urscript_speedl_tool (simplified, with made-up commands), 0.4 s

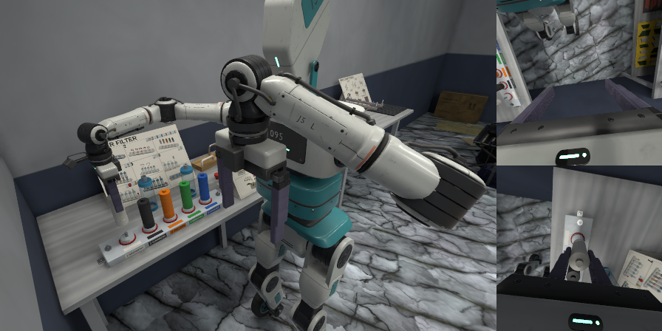R -462 531 716, 0 100 0, -67 0 75, 41. L -4 330 398, 0 100 0, 67 0 -74, 128. Base. Camera 1516, -1 48 88, 100 2 0

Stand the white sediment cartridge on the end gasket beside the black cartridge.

right: speedl(in_tool([0.000, -0.014, 0.071, 0.00, 0.00, 0.00]), a=5)
right: rq_move(253)
left: speedl(in_tool([0.000, 0.000, 0.000, 0.00, 0.00, 0.00]), a=5)
left: rq_move(0)
set_base([0.000, 0.000, 0.000])
